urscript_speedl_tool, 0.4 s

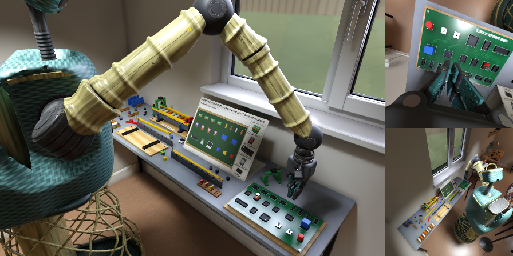R 366 649 723, 0 100 1, -70 -1 71, 5. Base. Camera 1515, 0 47 88, 100 1 0

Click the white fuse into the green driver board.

speedl(in_tool([-0.049, -0.123, 0.091, 0.00, 0.00, 0.00]), a=5)
rq_move(255)
set_base([0.000, 0.000, 0.000])
